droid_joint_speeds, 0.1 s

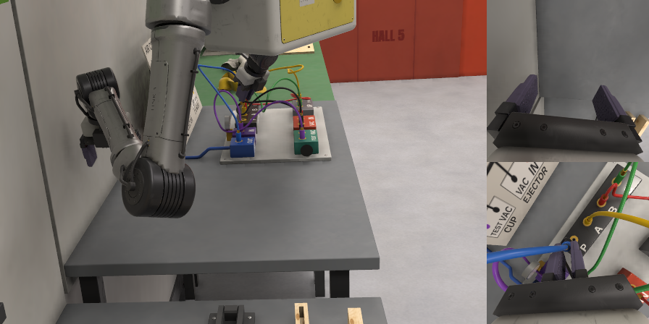R joints 74 67 -121 98 23 -33 90, 490 -463 141, 55 -9 -83, -17 -98 0, 13. L joints -11 23 -10 134 31 -104 -31, 307 222 188, 13 -20 -97, -86 -51 -1, 94. Torso joints 544. Base. Camera -772 1081 665, 60 -72 -35, -78 -62 -6

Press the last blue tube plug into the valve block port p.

[-0.29, -0.16, 0.13, -0.36, -0.17, 0.19, 0.16, 1.00, 0.01, 0.00, 0.00, 0.00, 0.00, 0.00, 0.00, 0.00, 0.001, 0.000, 0.000, 0.00]
